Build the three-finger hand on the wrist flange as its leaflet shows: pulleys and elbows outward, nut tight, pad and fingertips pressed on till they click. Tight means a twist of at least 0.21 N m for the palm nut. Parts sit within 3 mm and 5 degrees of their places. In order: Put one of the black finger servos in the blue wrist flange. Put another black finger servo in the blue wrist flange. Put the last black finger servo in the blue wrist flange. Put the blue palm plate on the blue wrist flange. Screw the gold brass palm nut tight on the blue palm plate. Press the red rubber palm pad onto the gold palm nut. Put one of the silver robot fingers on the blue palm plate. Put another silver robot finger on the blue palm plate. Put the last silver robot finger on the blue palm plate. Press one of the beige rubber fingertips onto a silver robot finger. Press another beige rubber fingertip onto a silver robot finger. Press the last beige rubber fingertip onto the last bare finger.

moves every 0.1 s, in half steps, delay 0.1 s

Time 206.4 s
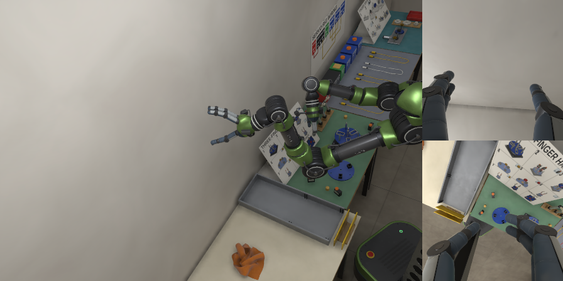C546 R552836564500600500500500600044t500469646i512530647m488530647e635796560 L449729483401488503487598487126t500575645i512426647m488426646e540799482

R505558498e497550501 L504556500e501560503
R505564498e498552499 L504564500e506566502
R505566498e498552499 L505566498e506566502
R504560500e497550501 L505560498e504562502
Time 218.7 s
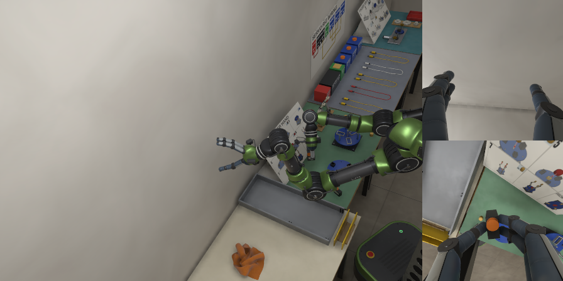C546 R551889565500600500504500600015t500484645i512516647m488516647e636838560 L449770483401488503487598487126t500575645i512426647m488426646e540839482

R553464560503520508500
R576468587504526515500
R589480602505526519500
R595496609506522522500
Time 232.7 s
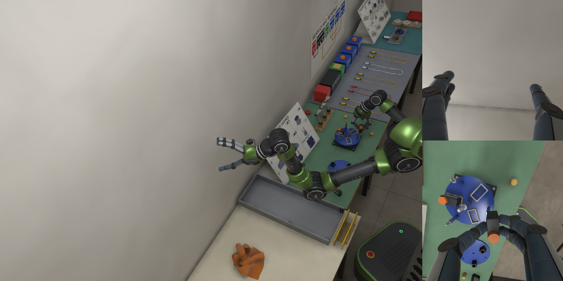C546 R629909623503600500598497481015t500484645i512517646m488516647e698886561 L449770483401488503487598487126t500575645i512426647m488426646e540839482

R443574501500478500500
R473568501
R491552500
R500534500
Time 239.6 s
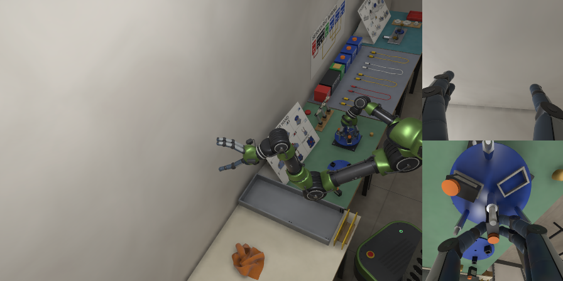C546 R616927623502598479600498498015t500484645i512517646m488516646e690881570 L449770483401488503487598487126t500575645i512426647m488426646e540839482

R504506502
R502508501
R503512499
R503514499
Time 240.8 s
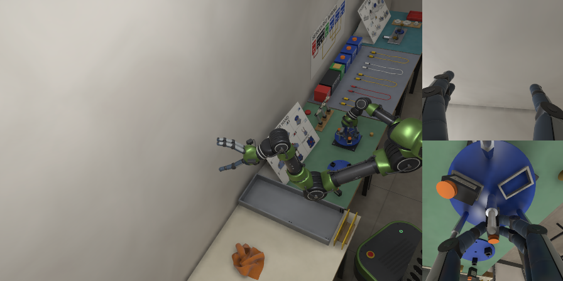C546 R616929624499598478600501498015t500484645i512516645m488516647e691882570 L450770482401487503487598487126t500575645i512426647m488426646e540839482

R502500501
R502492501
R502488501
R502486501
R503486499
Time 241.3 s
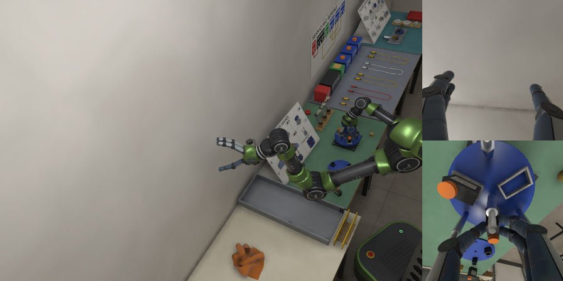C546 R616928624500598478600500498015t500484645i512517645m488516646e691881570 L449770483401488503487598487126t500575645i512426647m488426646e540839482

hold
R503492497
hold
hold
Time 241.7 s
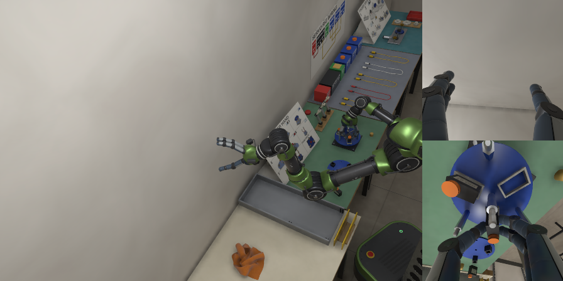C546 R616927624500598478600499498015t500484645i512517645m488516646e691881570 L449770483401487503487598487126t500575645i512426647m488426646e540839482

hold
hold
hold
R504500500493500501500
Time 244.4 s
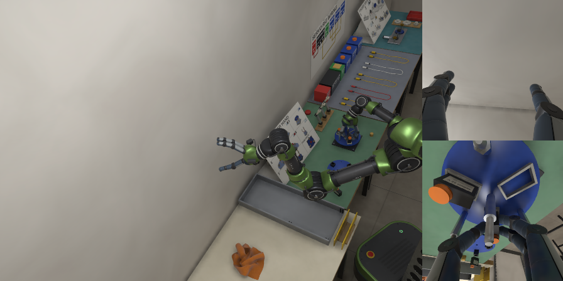C546 R617929624496594466600503497015t500484645i512517646m488516646e690880574 L450770483401487503487598487126t500575645i512426647m488426646e540839482

R501486498 L503498499
R501484498
R501486498
R503490497
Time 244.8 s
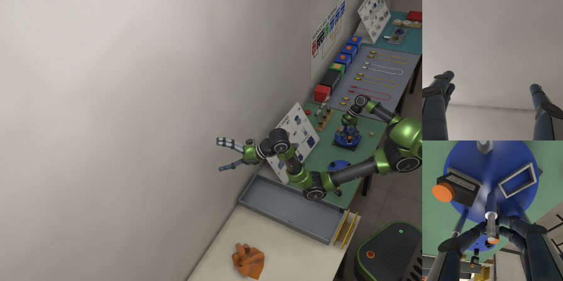C546 R616928624497594466600502497015t500484645i512517646m488516646e690880574 L449770483401488503487598487126t500575645i512426647m488426646e540839482

hold
hold
Ri500494498
hold
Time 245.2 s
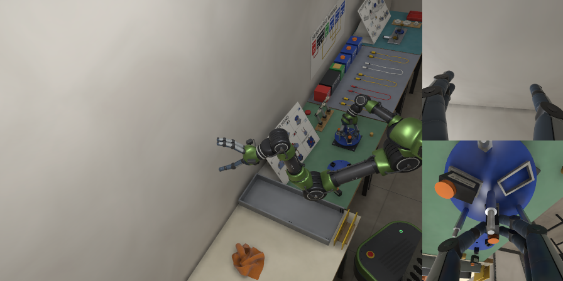C546 R617927623498594466600501497015t500484645i512517646m488516646e690880574 L449770483401487503487598487126t500575645i512426647m488426646e540839482

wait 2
R504500502497502501500
R504500502494502499500
R503504503
R504508502
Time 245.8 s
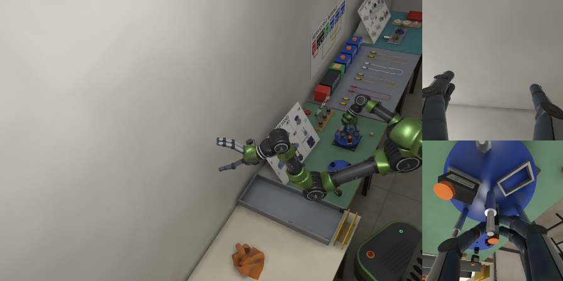C546 R617927623497594465600501496015t500484645i512517646m488516646e690879575 L449770483401488503487598487126t500575645i512426647m488426646e540839482

R502512501
R503514499
R503512499
R503512499
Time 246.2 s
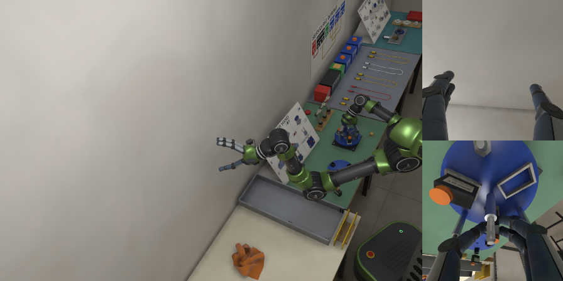C546 R617929624498593463600501496015t500484645i512517646m488516646e689879575 L449770483401488503487598487126t500575645i512426647m488426646e540839482

R503510499
hold
hold
hold
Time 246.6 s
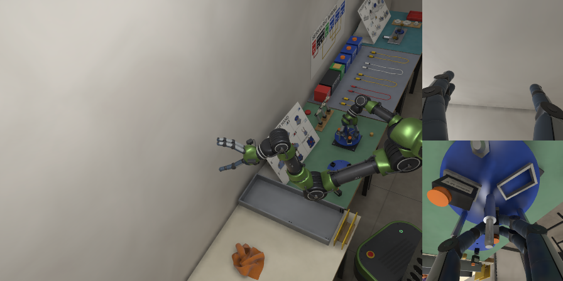C546 R617929624496593464600503496015t500484645i512517646m488516646e690879575 L450770482401487503487598487126t500575645i512426647m488426646e540839482

hold
R503508499
R503510499
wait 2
Rt500507498i500495499m500492498
Rt500502499i500498499m500497499
Rt500499500i500501500m500501500
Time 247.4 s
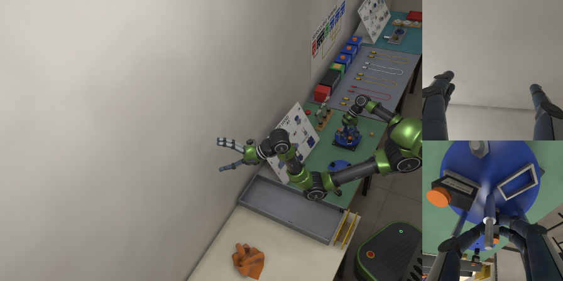C546 R617930624496593464600503496015t500484645i512517646m488516647e690879575 L450770482401487503487598487126t500575645i512426647m488426646e540839482

Rt500498500i500502500m500502500
Rt500496500i500503500m500504500
Rt500495500i500504500m500505500
Rt500489500i500506500m500510499
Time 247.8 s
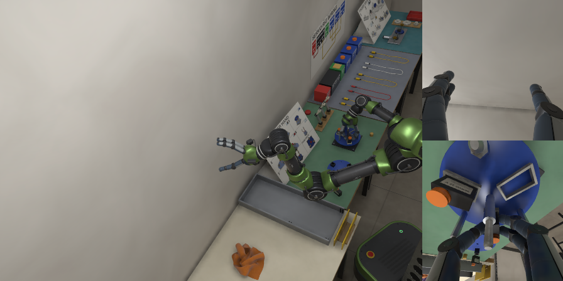C546 R617930624496593464600503496017t500483645i512519646m488517647e690879575 L450770482401487503487598487126t500575645i512426647m488426646e540839482

R501510498t500487500m500511499
Rt500485500i500505501m500513499
Rt500483501i500507502m500515500
Rt500482501i500508502m500518501
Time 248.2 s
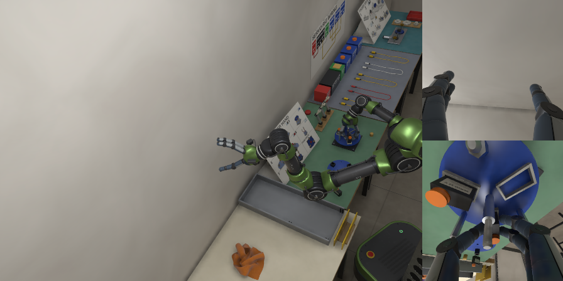C546 R617930624496593464600503495017t500483644i512520645m488516645e690879575 L450770482401487503487598487126t500575645i512426647m488426646e540839482

Rt500480502i500509502m500520501
Rt500478501i500509501m500522501
R501510498497496497500t500477502i500510502m500523501
Rt500475501i500511501m500525501
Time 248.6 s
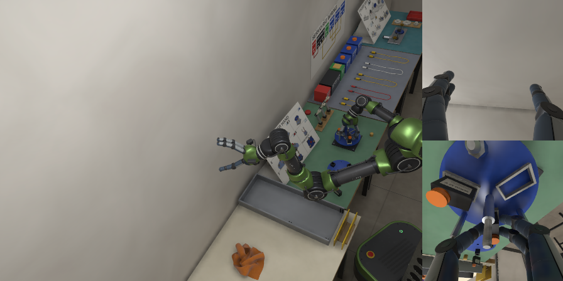C546 R617930624495593465600503494018t500482644i512521646m488516645e690880575 L450770482401487503487598487126t500575645i512426647m488426646e540839482

Rt500474501i500512501m500527500
Rt500472502i500513501m500529501
Rt500471502m500531501
Rt500469502i500514501m500533501
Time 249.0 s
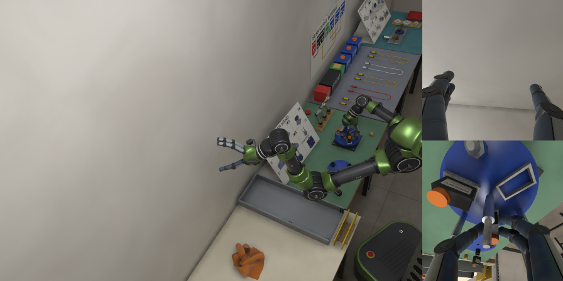C546 R617929624495593465600504494019t500482643i512521646m488516645e690880574 L450770482401487503487598487126t500575645i512426647m488426646e540839482

Rt500469501i500515501m500534500
Rt500469501i500516501m500535500
Rt500468501i500517501m500537500
Ri500518501m500539500
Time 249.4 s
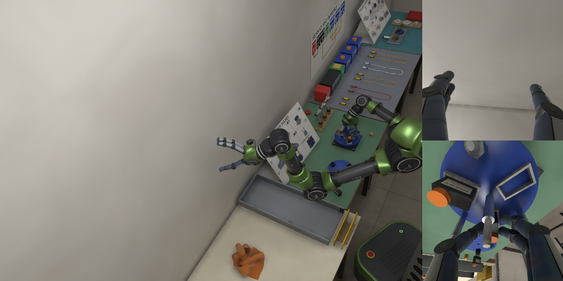C546 R617929624494593465600504494021t500481644i512521646m488517645e690880574 L450770482401487503487598487126t500575645i512426647m488426646e540839482

Rm500540499
Rt500467501i500519501m500541499
Ri500519501
Ri500519501m500539498
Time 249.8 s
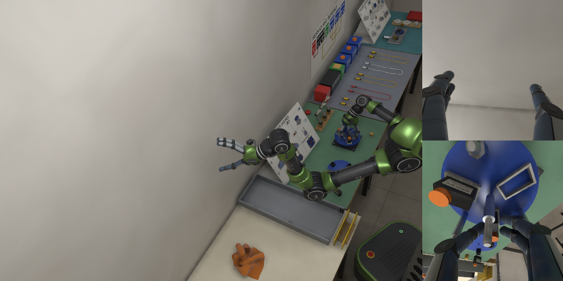C546 R617929624494593465600504493023t500481644i512522646m488520646e691880574 L450770482401487503487598487126t500575645i512426647m488426646e540839482

Rt500466501i500520501m500540498
hold
Ri500521501
Rt500465501
Ri500522501m500540498
Ri500523501
Rt500464501m500541498
Ri500524501
Rm500541498
Rt500464501i500525501
hold
hold
Ri500525500
hold
Ri500526500
Rt500465500
hold
Ri500527500
hold
Rt500466500
Ri500528499
Rm500539497
hold
Rt500466500i500529500
hold
Ri500530500
hold
Ri500530500
Ri500531500
hold
hold
hold
Rt500466501i500531500
hold
Ri500531499
Ri500531499
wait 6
Rt500466500
R503510497
R503486497
R501452492498490495500
R493422471502484496500i500531498
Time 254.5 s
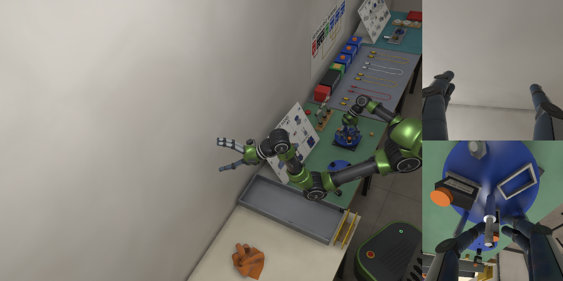C546 R616929624494594465600504493027t500480645i512525647m488525647e691880574 L449770482401487503487598487126t500575645i512426647m488426646e540839482

R479402438507478499500t500484501i500520500
R469412401513476501500t500510499i500494499m500490501
R462432381515474505500t500527497i500476498m500478502
R455458372515474505500t500527496i500474497m500476501
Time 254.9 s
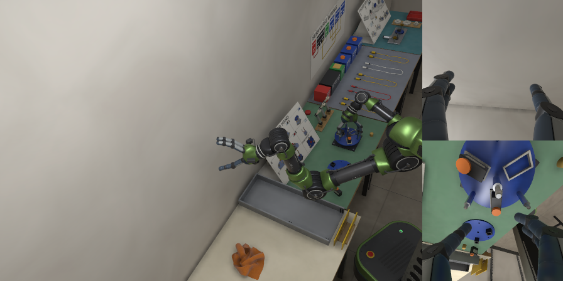C546 R614916617497595468600504504075t500458646i512543647m488557644e689881571 L449770483401488503487598487126t500575645i512426647m488426646e540839482

R451480372514474504500t500499500i500501500m500496501
R450496369512476503500t500497502i500501501m500495501
R449504367511476505500t500495502m500489501
R448510362511476505500m500488500
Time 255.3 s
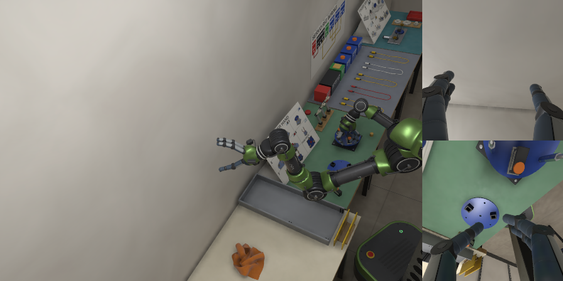C546 R606911596499597477598505519043t500474645i512527646m488540647e688883562 L449770483401487503487598487126t500575645i512426647m488426646e540839482

R448514362513476506500i500499500m500493500
R449520365514478504500t500505499i500496499m500500499
R451526367514478504500t500500499i500499500m500496500
R450532369512476503500t500499500
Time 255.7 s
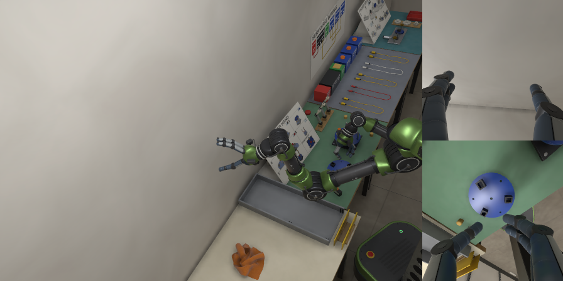C546 R597913574500599484595505532035t500475645i512525646m488529647e688885553 L449770482401488503487598487126t500575645i512426647m488426646e540839482

R452538370512476503500
R453548373513474501500i500501500
R457556377514474502500
R466560398513474501500
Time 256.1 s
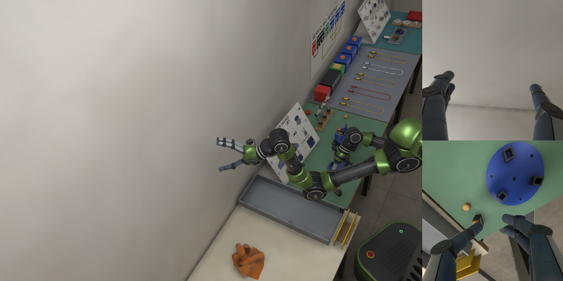C546 R588919553501600492589503545034t500474645i512524647m488526647e685885546 L449770483401488503487598487126t500575645i512426647m488426646e540839482

R477558427513478501500
R488546458
R497532481
R500518496
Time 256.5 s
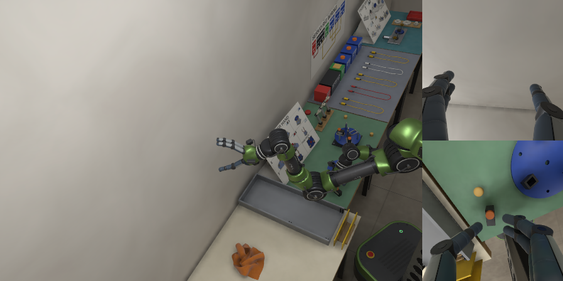C546 R583929539502600499583499556034t500474645i512525646m488525647e682884542 L449770482401488503487598487126t500575645i512426647m488426646e540839482

R503508499
hold
hold
hold
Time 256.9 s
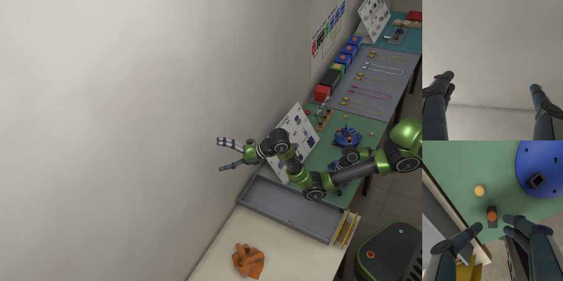C546 R583931539502600499582499557034t500474645i512525646m488525647e682884542 L449770483401487503487598487126t500575645i512426647m488426646e540839482

R503518499t500495500i500505500m500505500
R503536499501500503500
R503542499m500504500
R503536499
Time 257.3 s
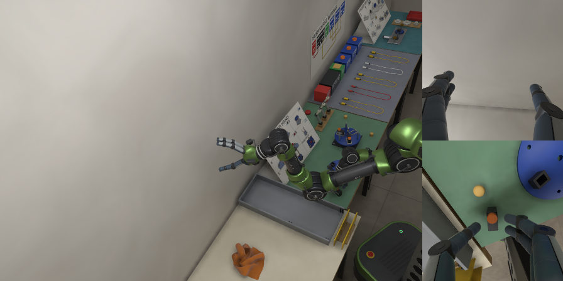C546 R583935538501600500582499557042t500470645i512529647m488529647e683884542 L449770483401488503487598487126t500575645i512426647m488426646e540839482

R503524499
R503516499
hold
R503504499
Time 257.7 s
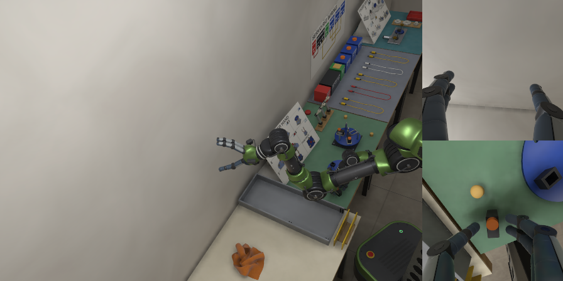C546 R583939538501600500582500557044t500469645i512530647m488530647e683885541 L449770483401488503487598487126t500575645i512426647m488426646e540839482

hold
hold
hold
Rt500504500i500496500m500495500
Rt500505500i500495500m500494500
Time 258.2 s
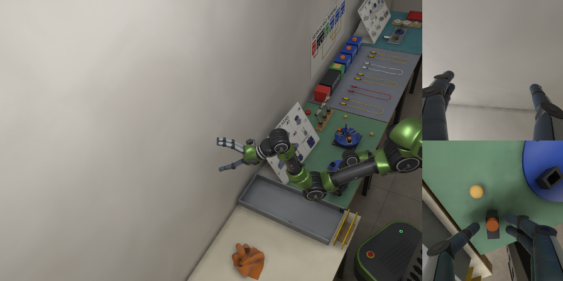C546 R583940538501600500582500557043t500469645i512530647m488530647e683885541 L449770483401487503487598487126t500575645i512426647m488426646e540839482

Rt500505500i500495500
Rt500505500i500495500m500494500
Rt500505500i500495500m500494500
Rt500505500i500495500m500494500
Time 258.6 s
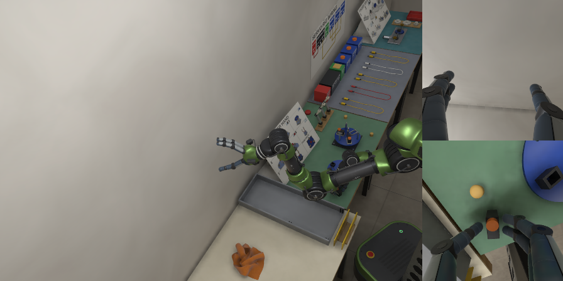C546 R583940538501600500582500557031t500475645i512524647m488523647e683885541 L449770483401488503487598487126t500575645i512426647m488426646e540839482

Rt500505500i500495500m500494500
Rt500505500i500495500m500494500
Rt500505500i500495500m500494500
Rt500505500i500495500m500494500
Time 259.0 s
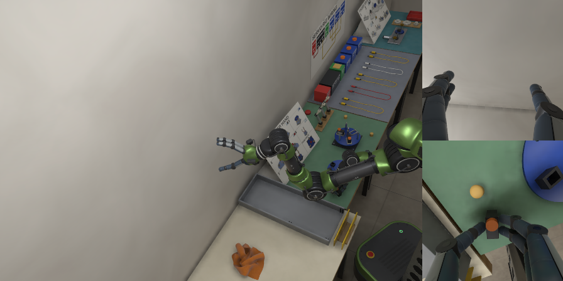C546 R583940538501600500582500557019t500481645i512518647m488516647e683885541 L449770483401488503487598487126t500575645i512426647m488426646e540839482

Rt500499500i500495500m500499499
Rt500504498i500498499m500496498
R502500501t500509497i500495498m500493497
Rt500513495i500494497m500491497
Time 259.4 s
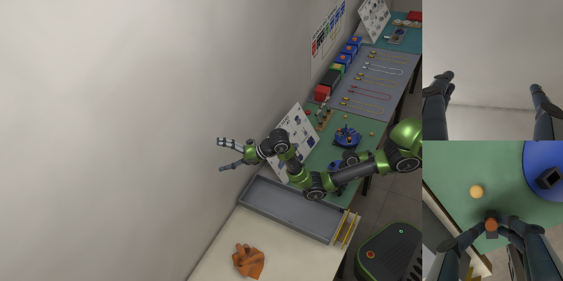C546 R583940538501600500582500557017t500481646i512516647m488515647e683885541 L449770483401487503487598487126t500575645i512426647m488426646e540839482

Ri500493497
Ri500492497m500490497
Rt500510496
R503494499500486500500
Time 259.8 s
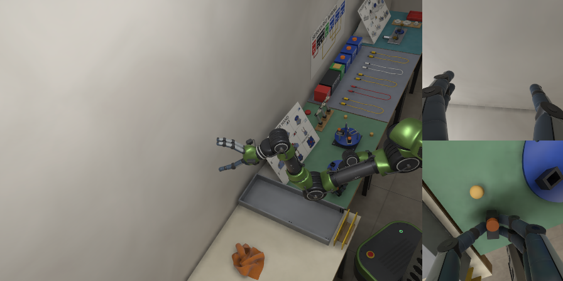C546 R583940539501600500582500557015t500483645i512516646m488515647e683885541 L449770483401488503487598487126t500575645i512426647m488426646e540839482

R503488499500462500500
R503486499500436500500
R502488501499418502500
R502490501499408502500
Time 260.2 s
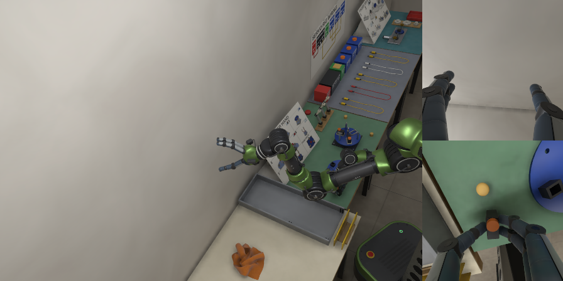C546 R583938538501600500567499574015t500483645i512516646m488515647e681884542 L449770483401487503487598487126t500575645i512426647m488426646e540839482

R502492501498404504500
R502492501499404506500
R504492502502404512500
R507492503504404517500
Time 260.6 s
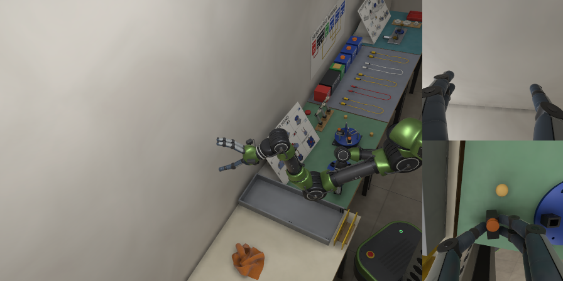C546 R583937539498600500520500598015t500483645i512516646m488515647e674880544 L449770483401488503487598487126t500575645i512426647m488426646e540839482

R507492505508406523500
R510494507511408529500
R510492507515412537500
R512492507520414539500
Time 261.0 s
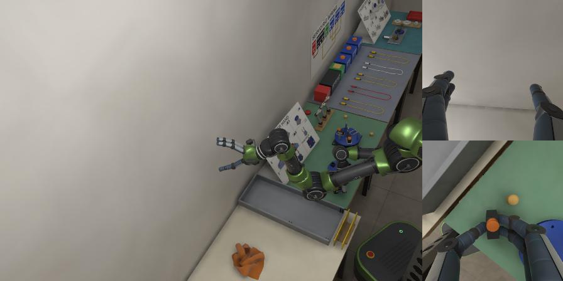C546 R583936540484599500467494594015t500483645i512516646m488515647e672879545 L449770483401488503487598487126t500575645i512426647m488426646e540839482

R513492510526416542500
R513490514532416538500
R514488517538418534500
R515484520542418529500
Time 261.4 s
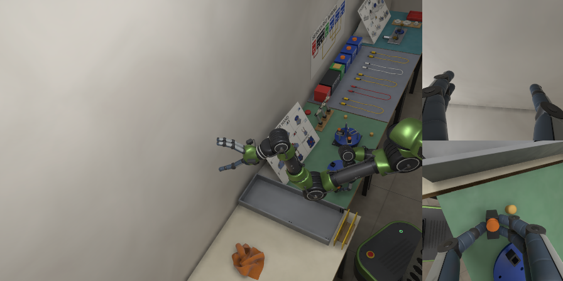C546 R584935542461592501431470566015t500483645i512516646m488515647e679883543 L449770483401487503487598487126t500575645i512426647m488426646e540839482

R516482522546418524500
R518480529549418517500
R522476536552418510500
R525472543556420502500
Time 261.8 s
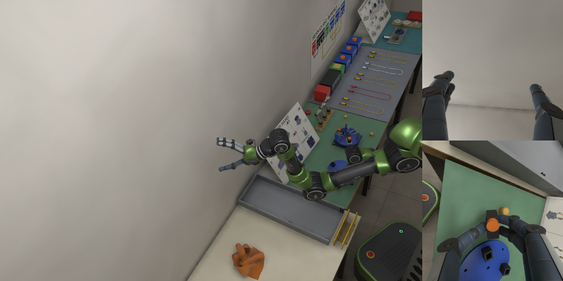C546 R586932546448585503416449519015t500483645i512516646m488515647e686886541 L449770483401487503487598487126t500575645i512426647m488426646e540839482

R526468551557422494500
R528464560556422487500
R531458570554422480500
R536452579549422471500
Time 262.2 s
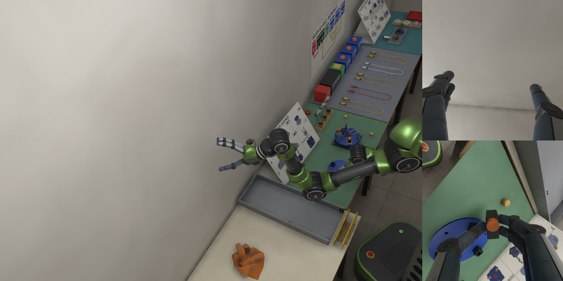C546 R590927555449586505419454464015t500483645i512516646m488515647e689887540 L449770483401487503487598487126t500575645i512426647m488426646e540839482

R540448589543424462500
R544444600533426453500
R546438609525426448500
R550434617517428446500
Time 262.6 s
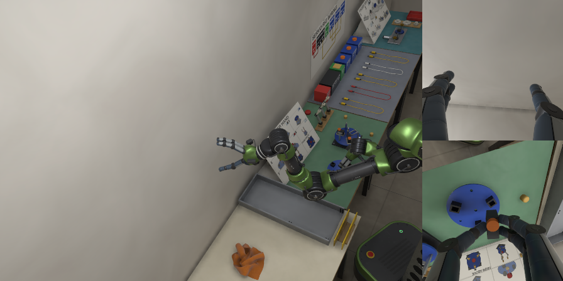C546 R597919570465594506437482424015t500483645i512516646m488515647e689887542 L449770483401487503487598487126t500575645i512426647m488426646e540839482

R552432623506430446500t500509497m500489496
R554434628498434454500
R555436630496438463500
R558440632497442477500
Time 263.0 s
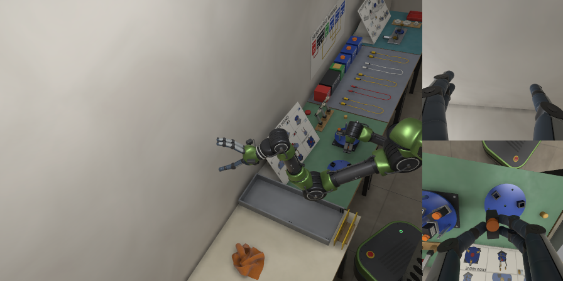C546 R605909590492600501469498405015t500483645i512516646m488515647e683884548 L449770483401488503487598487126t500575645i512426647m488426646e540839482

R561444631499446487500
R563450632500448496500
R565456633501448498500
R563472632502446501500
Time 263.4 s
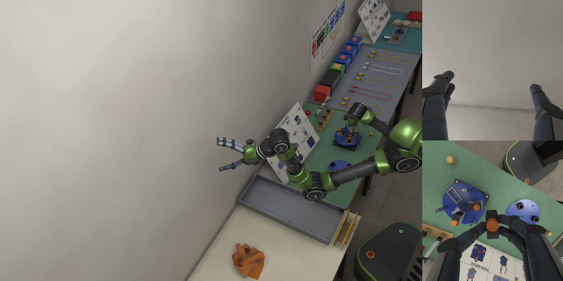C546 R615900612500600498500498400015t500483645i512516646m488515647e682882557 L449770483401487503487598487126t500575645i512426647m488426646e540839482

R561498631502446501500
R553536614502448501500
R543580588501452503500
R528610556501460503500
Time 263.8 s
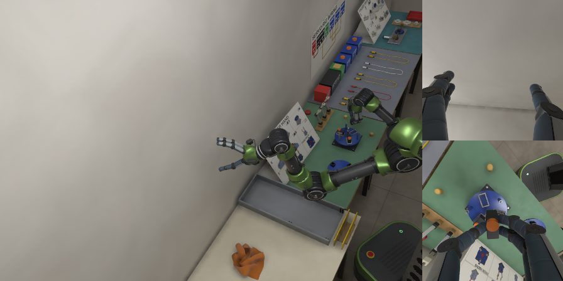C546 R624901633501600498530498405015t500483645i512516646m488515647e687882565 L449770483401487503487598487126t500575645i512426647m488426646e540839482

R519622528501470503500
R509608510501482503500
R504584500502490501500
R503556497
